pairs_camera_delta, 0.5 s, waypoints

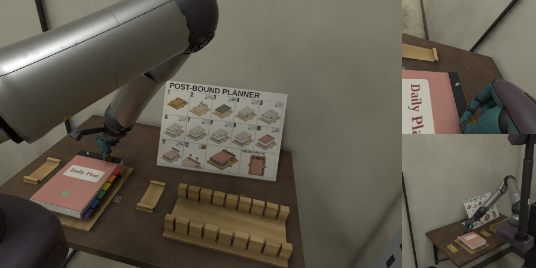R -301 70 808, -12 81 57, -59 -52 62, 0, tips 19 41 121, 18 50 121, 7 45 63, -10 43 57, -22 42 51. Base. Camera 592, 7 -84 -53

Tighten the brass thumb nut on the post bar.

position x=+7 y=-2 z=+3 rotation rx=-1.1 ry=+18.6 rz=+11.4 thumb thumb_x=-4 thumb_y=-2 thumb_z=+3 index index_x=-2 index_y=+12 index_z=+4 middle middle_x=-1 middle_y=-1 middle_z=+11 ring ring_x=+0 ring_y=-2 ring_z=+10 little little_x=+1 little_y=-3 little_z=+8 | base forward=+0 left=+0 turn_left=+0.0
